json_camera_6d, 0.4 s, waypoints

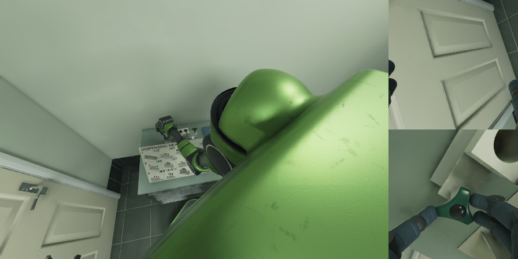R -238 46 1032, -1 57 82, 80 50 -34, 37, tips 0 -26 146, 12 26 146, -12 31 146. L -570 598 569, -65 18 74, 65 63 42, 126, tips 0 75 145, 12 -74 147, -12 -74 147. Base. Head -52 55. Camera 994, 0 -57 -82
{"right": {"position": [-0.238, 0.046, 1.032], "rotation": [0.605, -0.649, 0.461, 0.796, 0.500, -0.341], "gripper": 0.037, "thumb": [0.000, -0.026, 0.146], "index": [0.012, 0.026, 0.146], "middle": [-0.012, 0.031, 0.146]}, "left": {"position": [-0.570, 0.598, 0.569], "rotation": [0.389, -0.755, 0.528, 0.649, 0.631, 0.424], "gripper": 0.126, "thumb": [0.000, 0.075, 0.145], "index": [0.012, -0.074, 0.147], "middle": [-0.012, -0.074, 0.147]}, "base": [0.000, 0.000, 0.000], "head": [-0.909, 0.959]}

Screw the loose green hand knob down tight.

{"right": {"position": [-0.234, 0.047, 1.030], "rotation": [0.660, -0.615, 0.432, 0.752, 0.539, -0.380], "gripper": 0.022, "thumb": [0.000, -0.012, 0.141], "index": [0.012, 0.023, 0.146], "middle": [-0.012, 0.026, 0.145]}, "left": {"position": [-0.570, 0.598, 0.568], "rotation": [0.389, -0.755, 0.528, 0.648, 0.632, 0.425], "gripper": 0.126, "thumb": [0.000, 0.075, 0.145], "index": [0.012, -0.074, 0.147], "middle": [-0.012, -0.074, 0.147]}, "base": [0.000, 0.000, 0.000], "head": [-0.907, 0.959]}
